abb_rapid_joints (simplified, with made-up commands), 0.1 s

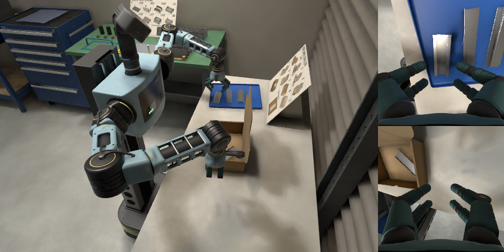R joints 118 59 -112 110 -64 78 -54, 434 -190 978, -5 25 -97, 18 -95 -26, 36, tips 18 -26 131, 19 26 131, -19 26 131, -19 -26 131. L joints 79 113 -92 128 -94 78 19, 286 447 861, 0 0 -100, 100 5 0, 47, tips 19 32 116, 19 -32 115, -19 -32 116, -19 32 115. Torso joints 646. Base. Camera 559 -737 1687, -27 69 -67, 95 32 -6
T_ROB_R: MoveAbsJ [117.7,58.6,-112.3,110.3,-64.0,77.8,-53.9], v10, fine, tool0;
T_ROB_R: g_MoveTo 35.6;
T_ROB_R: Set_thumb [18.2,-26.2,131.2];
T_ROB_R: Set_index [18.6,25.6,131.0];
T_ROB_R: Set_middle [-18.6,25.8,131.1];
T_ROB_R: Set_ring [-18.6,-26.0,130.8];
T_ROB_L: MoveAbsJ [78.7,112.8,-91.9,128.2,-94.3,77.6,18.8], v10, fine, tool0;
T_ROB_L: g_MoveTo 47.1;
T_ROB_L: Set_thumb [18.6,31.8,115.6];
T_ROB_L: Set_index [18.6,-31.5,115.2];
T_ROB_L: Set_middle [-18.6,-31.7,115.6];
T_ROB_L: Set_ring [-18.6,31.5,115.2];
Set_torso [645.9];
Set_base [0.0,0.0,0.0];

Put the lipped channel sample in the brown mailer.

T_ROB_R: g_MoveTo 35.2;
T_ROB_R: Set_middle [-18.6,26.1,131.0];
T_ROB_R: Set_ring [-18.6,-25.6,130.9];
T_ROB_L: MoveAbsJ [76.9,111.4,-94.9,124.1,-95.9,73.0,16.4], v200, fine, tool0;
T_ROB_L: g_MoveTo 44.9;
T_ROB_L: Set_thumb [18.6,30.8,114.6];
T_ROB_L: Set_index [18.6,-30.5,114.2];
T_ROB_L: Set_middle [-18.6,-31.2,115.2];
T_ROB_L: Set_ring [-18.6,30.5,114.2];
Set_base [-0.1,-0.1,0.0];
